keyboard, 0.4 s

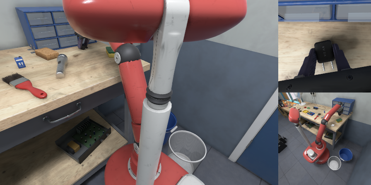R -316 285 875, -41 88 24, 52 0 86, 35. Camera 1168, 3 57 82, 100 -6 0

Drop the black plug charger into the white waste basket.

> d5 r53 s6 i3 j2 x13
